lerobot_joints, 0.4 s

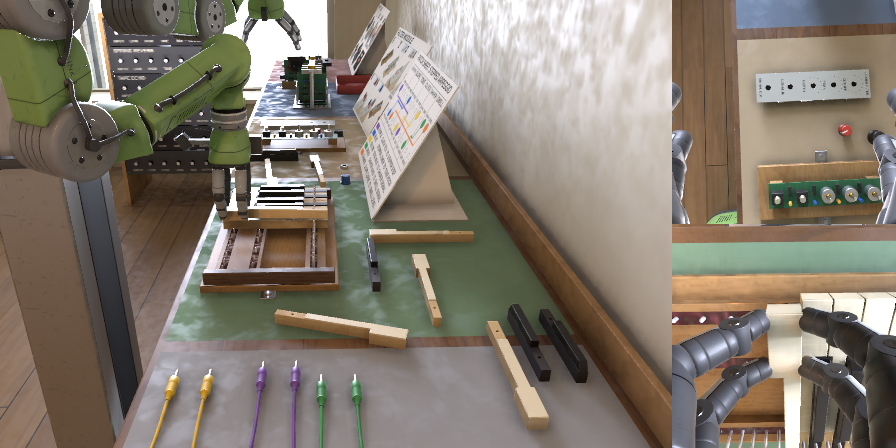R joints -52 -55 48 113 132 134 97, 187 -54 72, -2 1 -100, 9 100 1, 15, tips 18 -15 145, 18 16 146, -18 16 146, -18 -15 146. L joints 61 -29 96 51 137 106 -107, 282 655 262, 9 52 -85, 99 -17 0, 126, tips 18 74 147, 18 -74 147, -18 -74 147, -18 74 147. Torso joints 758. Base. Camera 243 -1036 486, 12 90 -42, 99 -13 0
{"right_j1.pos": -51.5, "right_j2.pos": -55.3, "right_j3.pos": 47.8, "right_j4.pos": 112.8, "right_j5.pos": 131.8, "right_j6.pos": 133.7, "right_j7.pos": 97.4, "right_grip.pos": 12, "right_thumb_x.pos": 18.5, "right_thumb_y.pos": -15.0, "right_thumb_z.pos": 145.4, "right_index_x.pos": 18.4, "right_index_y.pos": 16.2, "right_index_z.pos": 146.1, "right_middle_x.pos": -18.4, "right_middle_y.pos": 16.1, "right_middle_z.pos": 146.0, "right_ring_x.pos": -18.4, "right_ring_y.pos": -15.3, "right_ring_z.pos": 145.8, "left_j1.pos": 61.3, "left_j2.pos": -29.4, "left_j3.pos": 96.3, "left_j4.pos": 51.0, "left_j5.pos": 136.6, "left_j6.pos": 106.1, "left_j7.pos": -106.9, "left_grip.pos": 100, "left_thumb_x.pos": 18.4, "left_thumb_y.pos": 74.0, "left_thumb_z.pos": 146.6, "left_index_x.pos": 18.4, "left_index_y.pos": -74.1, "left_index_z.pos": 146.5, "left_middle_x.pos": -18.4, "left_middle_y.pos": -74.1, "left_middle_z.pos": 146.5, "left_ring_x.pos": -18.4, "left_ring_y.pos": 74.1, "left_ring_z.pos": 146.5, "t1.pos": 758.1, "forward.pos": 0.0, "left.pos": 0.0, "turn_left.pos": 0.0}

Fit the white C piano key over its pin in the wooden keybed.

{"right_j1.pos": -52.1, "right_j2.pos": -54.4, "right_j3.pos": 46.3, "right_j4.pos": 112.6, "right_j5.pos": 132.8, "right_j6.pos": 132.1, "right_j7.pos": 99.0, "right_grip.pos": 0, "right_thumb_x.pos": 18.4, "right_thumb_y.pos": 13.3, "right_thumb_z.pos": 129.5, "right_index_x.pos": 18.4, "right_index_y.pos": -25.8, "right_index_z.pos": 118.2, "right_middle_x.pos": -18.4, "right_middle_y.pos": -25.8, "right_middle_z.pos": 118.2, "right_ring_x.pos": -18.4, "right_ring_y.pos": 26.1, "right_ring_z.pos": 118.4, "left_j1.pos": 61.3, "left_j2.pos": -29.3, "left_j3.pos": 96.3, "left_j4.pos": 51.0, "left_j5.pos": 136.6, "left_j6.pos": 106.1, "left_j7.pos": -106.9, "left_grip.pos": 100, "left_thumb_x.pos": 18.4, "left_thumb_y.pos": 74.0, "left_thumb_z.pos": 146.6, "left_index_x.pos": 18.4, "left_index_y.pos": -74.1, "left_index_z.pos": 146.5, "left_middle_x.pos": -18.4, "left_middle_y.pos": -74.1, "left_middle_z.pos": 146.5, "left_ring_x.pos": -18.4, "left_ring_y.pos": 74.1, "left_ring_z.pos": 146.5, "t1.pos": 758.1, "forward.pos": -0.1, "left.pos": 0.0, "turn_left.pos": 0.0}
